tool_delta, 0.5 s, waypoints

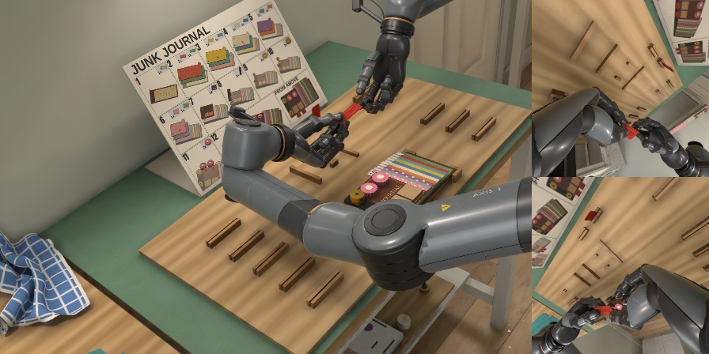R 101 621 1023, -55 17 -82, 14 98 11, 21, tips 17 28 124, 25 66 124, 6 66 124, -13 40 67. L 45 636 968, 80 -18 57, -14 -98 -10, 0, tips 17 -40 123, 24 -54 124, 6 -52 124, -14 -43 57. Base. Camera 1581, -9 61 79, 99 14 0

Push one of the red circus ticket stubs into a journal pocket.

R502498515491498504494t500505499i500499500m500498500r500500499 L500500500t501493498i500505498m500504498r500500500 B500500500
